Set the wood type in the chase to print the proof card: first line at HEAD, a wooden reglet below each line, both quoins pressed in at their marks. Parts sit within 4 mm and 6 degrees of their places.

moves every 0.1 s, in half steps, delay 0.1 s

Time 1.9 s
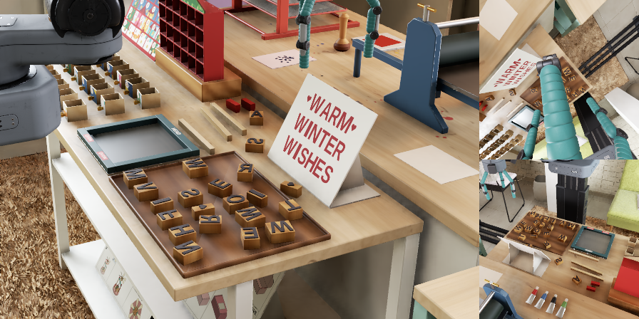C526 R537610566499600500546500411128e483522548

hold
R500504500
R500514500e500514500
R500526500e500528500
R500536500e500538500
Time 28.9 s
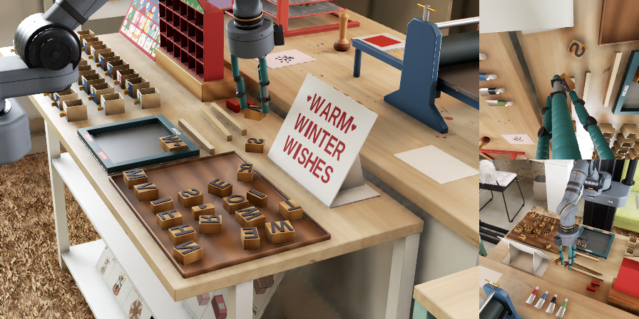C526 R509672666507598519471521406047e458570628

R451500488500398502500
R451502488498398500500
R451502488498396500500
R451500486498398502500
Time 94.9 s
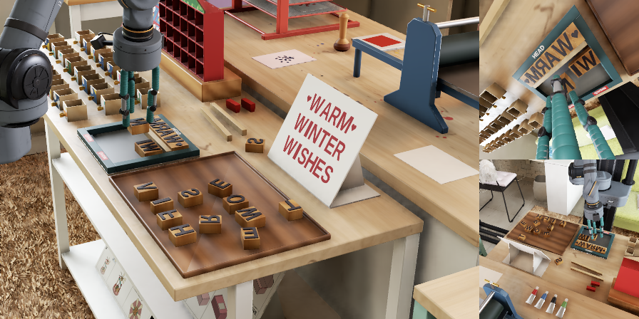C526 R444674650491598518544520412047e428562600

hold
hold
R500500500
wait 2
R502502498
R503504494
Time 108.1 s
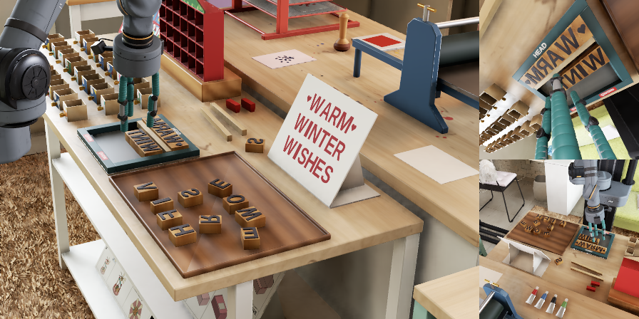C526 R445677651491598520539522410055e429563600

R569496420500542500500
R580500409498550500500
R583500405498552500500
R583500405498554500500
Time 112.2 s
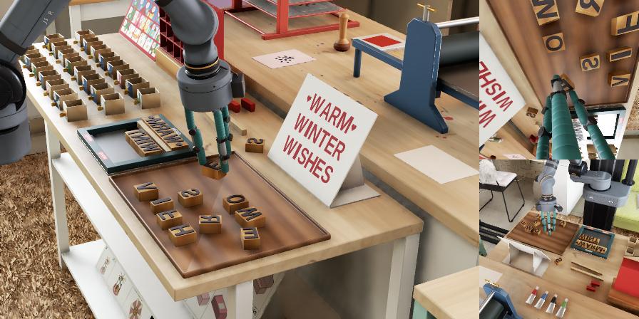C526 R488673602511598518450521416047e438562573

R421494599500454502500
R414500607500448500500e472496546
R410500608500446502500
R408498608500448502500
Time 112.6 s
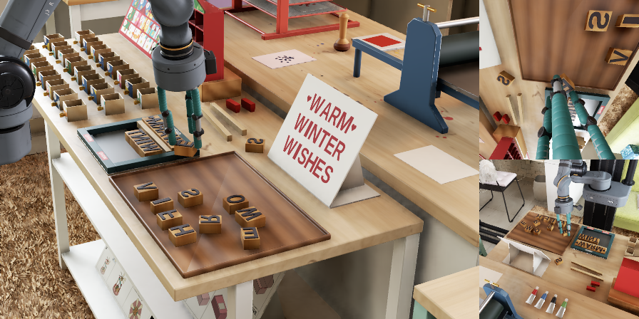C526 R467672627503598520489520403047e432560583

R410500610502448502500
R412502609502448502500
R412500607500448502500
R421500597500452502500
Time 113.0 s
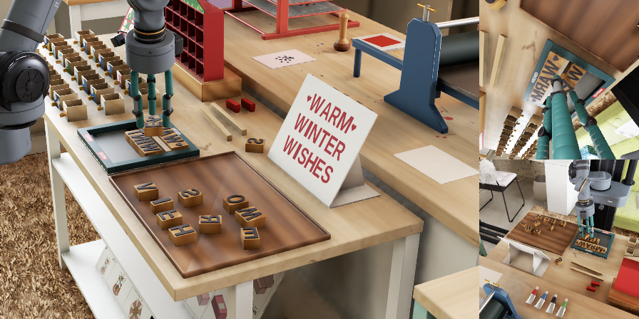C526 R450672648495598519523520405047e429560598

R432502582502460502500
R453506556502472500500
R471508534502484500500
R486510517502492500500
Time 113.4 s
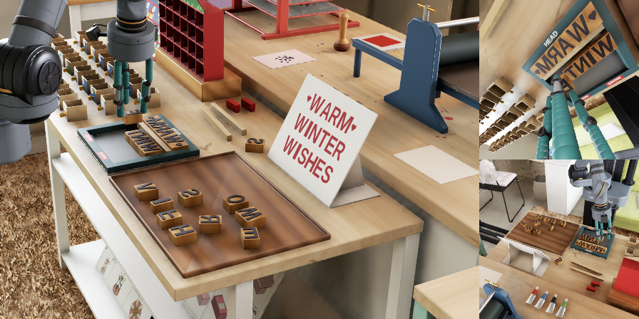C526 R438674662490598518544520413047e427562608

R497510506
hold
R502502500
hold
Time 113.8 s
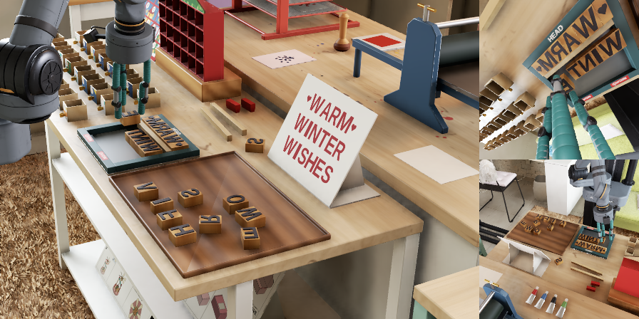C526 R438675662490598518545520413047e427563609

R500500500
hold
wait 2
R502504498
R502508496502502500500e499510494
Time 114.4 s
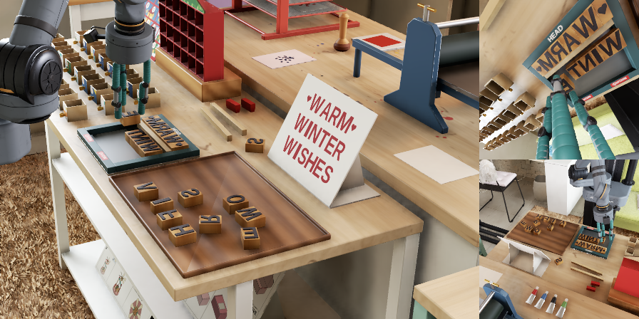C526 R438675662490598518545520413047e427563609

R502514496
R500520496
R500524500
R500524500
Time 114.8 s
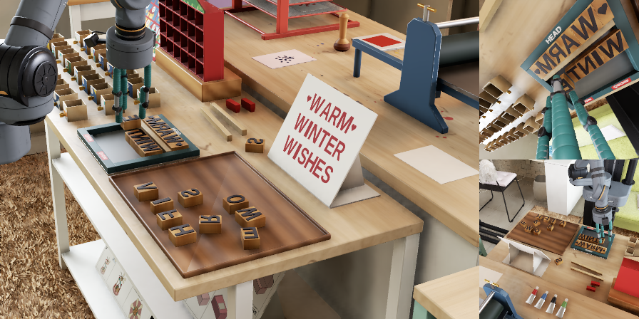C526 R438679661490598519544521413047e428565610

R500516498
R500510496
R502504496
R502502496
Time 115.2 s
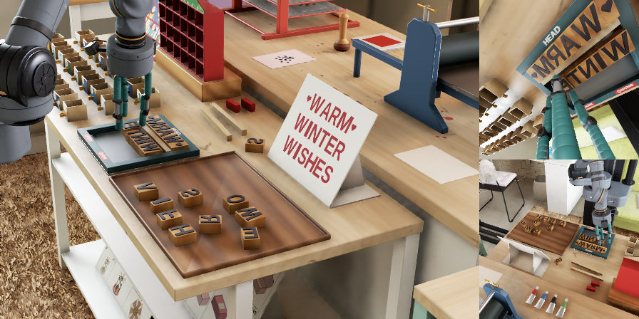C526 R439682661490598519544521413047e428567610

hold
R500502498
hold
R500502500
hold
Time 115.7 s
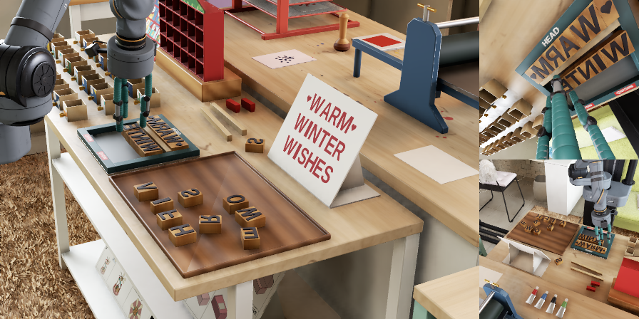C526 R439682661490598519544521413047e428567610

hold
R500500500500500500515
R500500500500500500506
hold
hold
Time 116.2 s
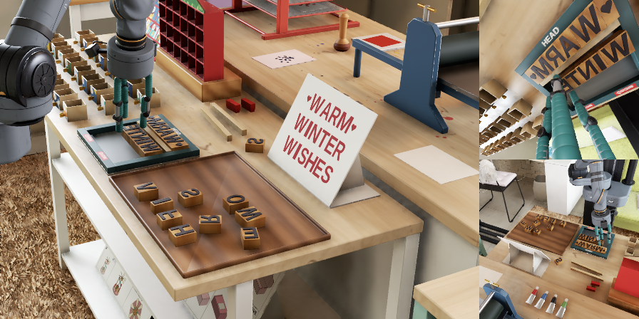C526 R439682661490598519544521413053e428567610

R500498500
R502492496
R505486492500500500505
R510480481500502500500
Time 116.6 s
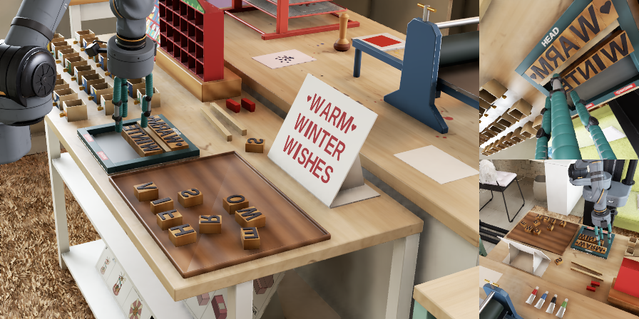C526 R439681660490598519544521413053e428566609

R517476465500504500500
R529480442500508500500
R539488421498510500500
R547494402498512500500
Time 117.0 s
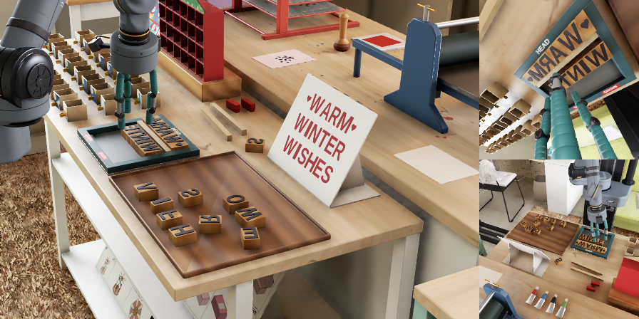C526 R444677650491598519540521411058e429562599

R554500390500514500500
R559502383500516500500
R561500379498516500500
R559500379498516500500
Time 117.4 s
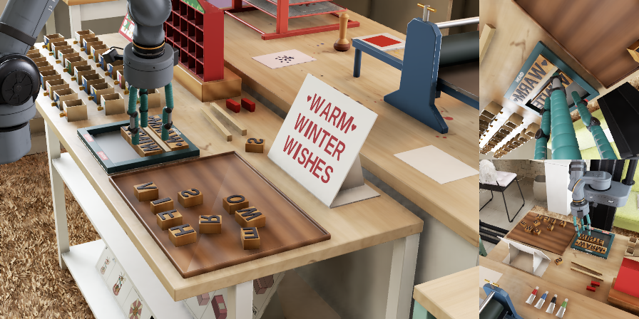C526 R458676623494598521529522407058e431560583

R559502379498516500500e512506431
R559502379498516500500e514510433
R561500377498514500500e516512433
R561500377498516500500
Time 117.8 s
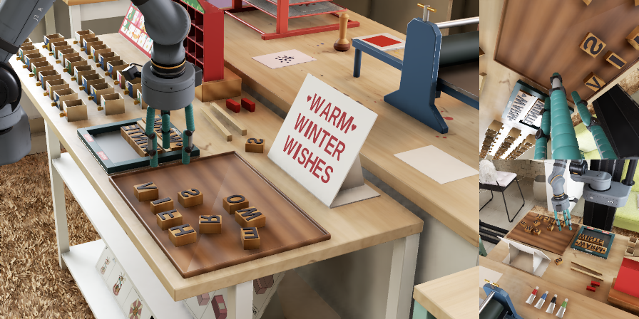C526 R471676596496598521518522404058e435562567

R559502381498516500500
R556502387498514498500
R551500398498514498500
R542500415498512500500
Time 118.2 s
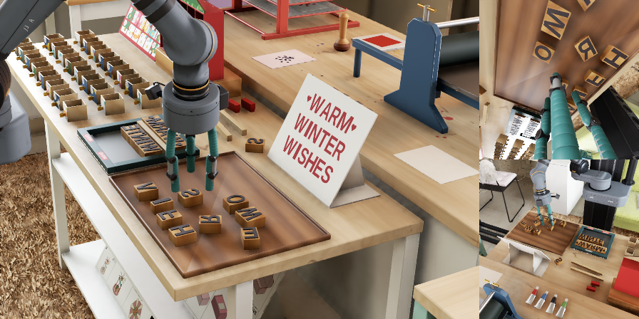C526 R482676574498598522508522403058e440565554

R532502437496508500500
R522504460
R514504477498502498500
R507504489
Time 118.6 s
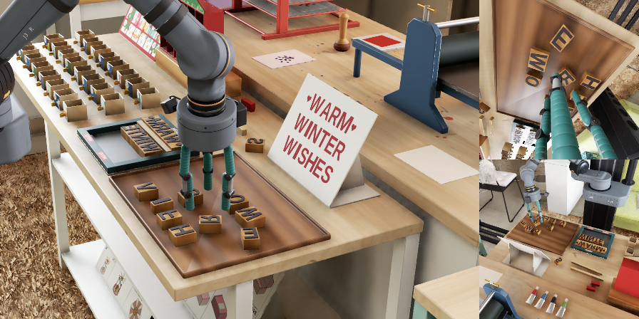C526 R488677561499598521503521402058e443568549

R502504496
hold
R500502502
hold
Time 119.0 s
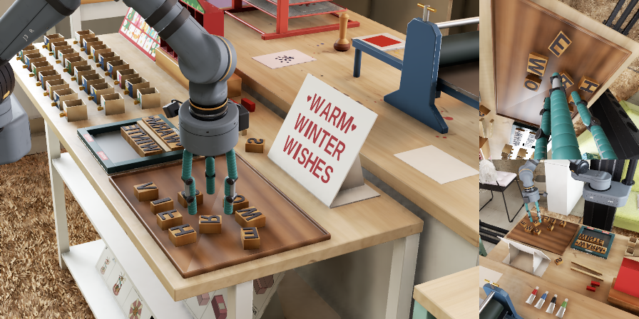C526 R488677561500598521503521402058e443568549

hold
hold
R498502502
R498506504
R500510502
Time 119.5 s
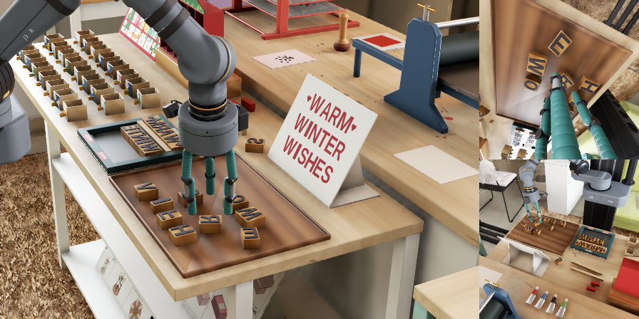C526 R488678561500598521503521402058e443568550

R500514500
R500518500
R500518500
R500512500
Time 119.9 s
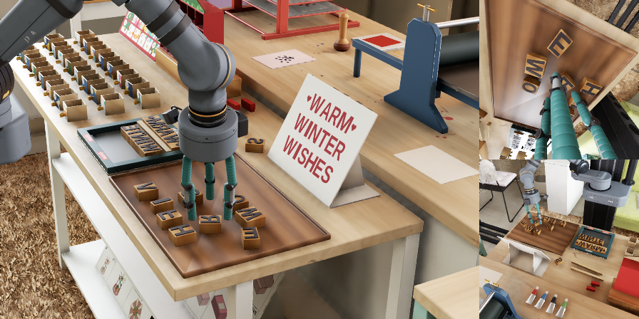C526 R488682561499598521503521402058e445570549

R500506500500500500487
hold
hold
hold
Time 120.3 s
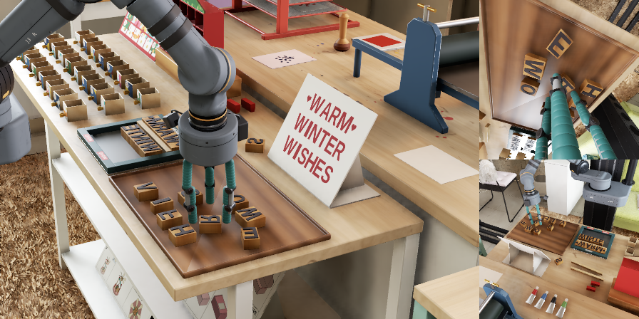C526 R488683561499598521503521402048e445570549

hold
hold
R500500500500500500490
R500492500
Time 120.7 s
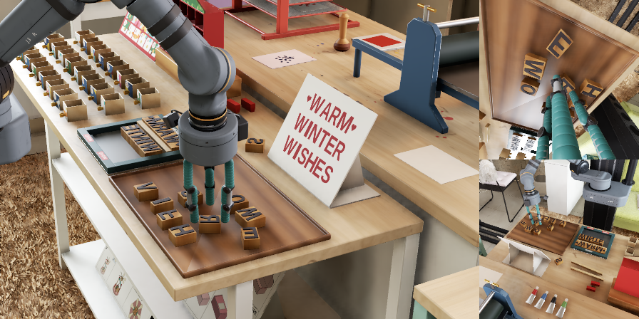C526 R488683561499598521503521402047e445570549

R500482500
R498472504
R495464508
R490464519500498500500
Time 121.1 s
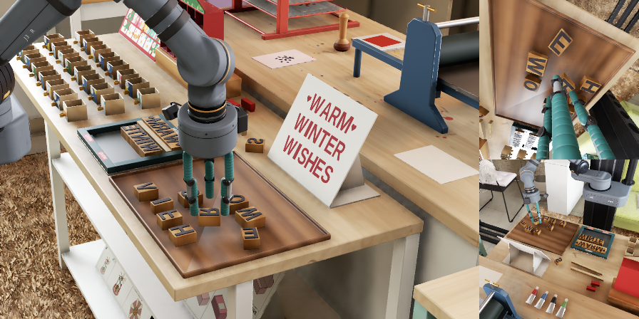C526 R487676562500598521503521402047e442567550

R483468535500494502500
R475480554500492502500
R467492571500492502500e477486534
R458498591500490500500
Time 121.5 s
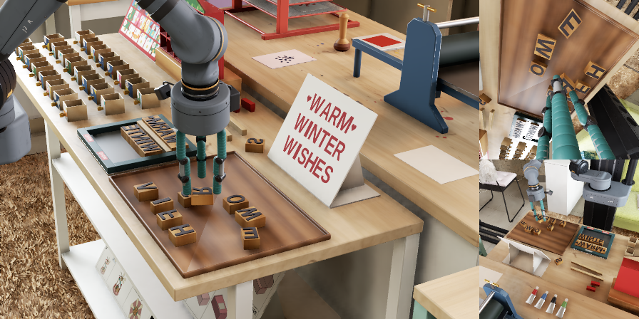C526 R481672576498598520509520402047e437563556

R448500604502488500500
R446500614502486500500
R441500619502486502500
R441500619502486502500
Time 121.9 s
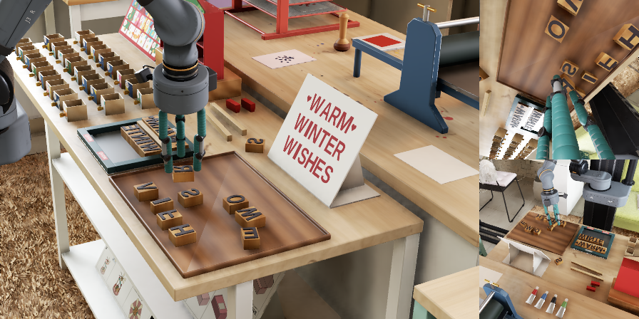C526 R470672597497598520517520404047e432559568

R441498619502484502500
R441498619502484502500
R441500619502486502500
R441500617502486500500e486506563
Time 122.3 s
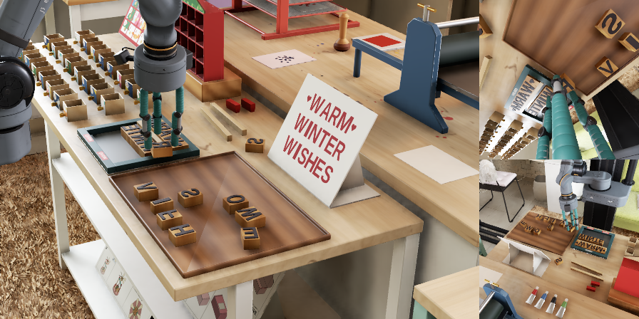C526 R457672623494598519528520406047e430558583

R441500619502486500500e488512567
R441498617502486500500e490514569
R443498615502486502500
R448500604502488502500
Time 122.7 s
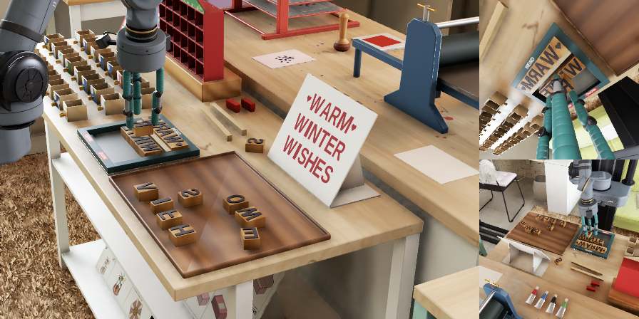C526 R445672649491598518538520410047e427560598

R456500592502488500500
R463500573502490500500
R473500554502494500500
R485506535502496500500
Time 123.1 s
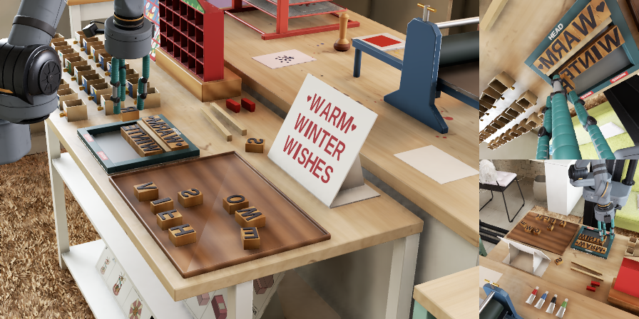C526 R436672666490598517544520412047e426563610

R492510519
R497510508
R498508504
hold
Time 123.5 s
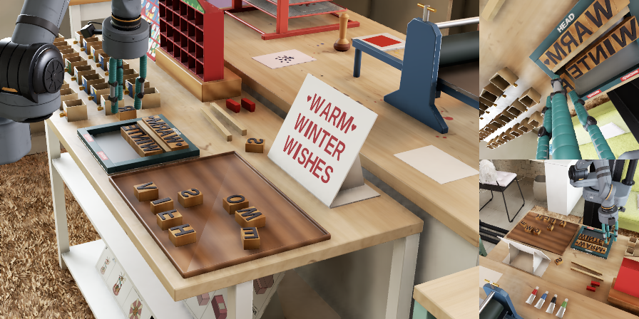C526 R435674668490598518545521413047e426564613

R500502500
hold
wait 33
R500502500
R502502500500500498500
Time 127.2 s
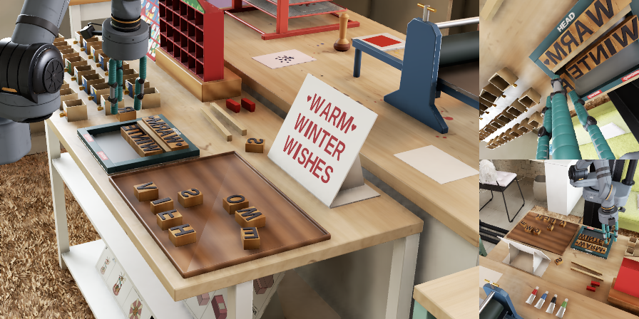C526 R435675668490598518545521413047e426564613

R502504500
R500508500
R500512500
R500510500
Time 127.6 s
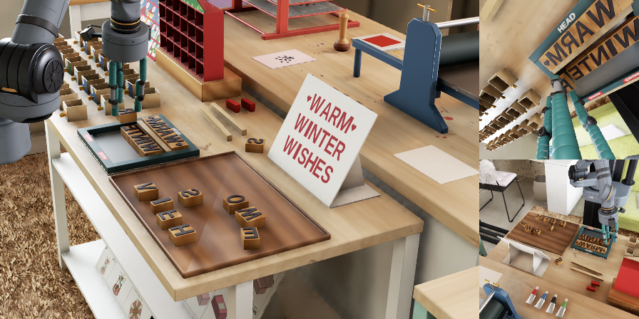C526 R435677668491598518545520413047e426565614

R500508498
R500506498
R500504498
R502502496
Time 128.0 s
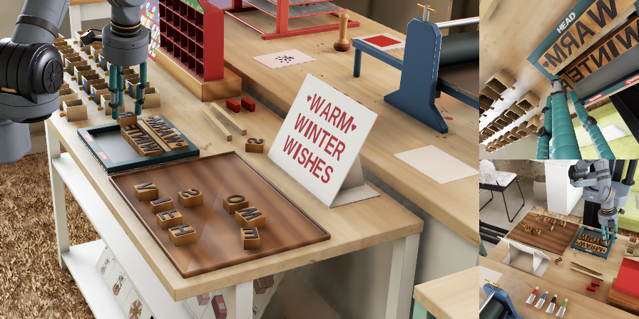C526 R435678668491598518545520413047e427566614

R502502496
hold
R500502498
R500506500
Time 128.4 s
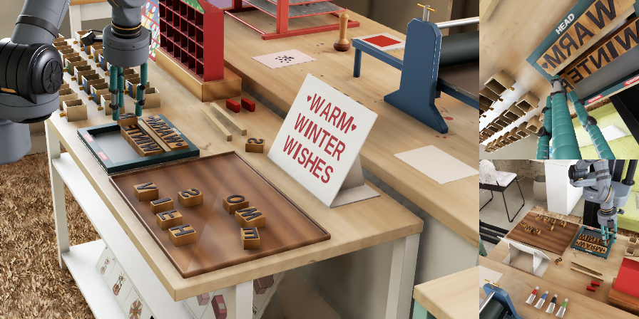C526 R436678667491598518545520413047e427566614

R500508500
R500510502
R500510500
R498510500
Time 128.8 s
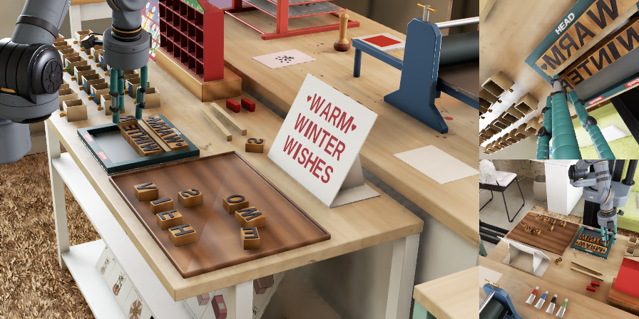C526 R436681668491598518545520413047e427567615

R498510500
R500510500
R500506500
R500502500
